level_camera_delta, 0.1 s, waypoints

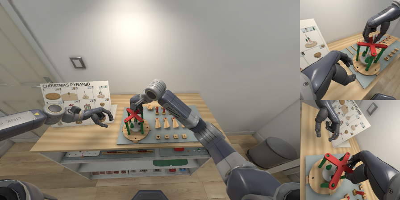R -73 442 393, 0 100 3, -75 -2 66, 15, tips 15 30 124, 24 61 125, 6 60 126, -10 43 56, -22 42 51. L -236 473 336, 55 82 -15, -27 0 -96, 31, tips 15 -24 124, 24 -70 125, 6 -70 125, -10 -40 66, -21 -39 60. Base. Camera 614, 0 67 74, 100 0 0

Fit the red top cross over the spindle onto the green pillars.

R500505500500498500485t501514496i499494498m499492497r500500500l501498502 L500500500500500499499t500500500i500500500m500500500r500500500l500500500 B500500500
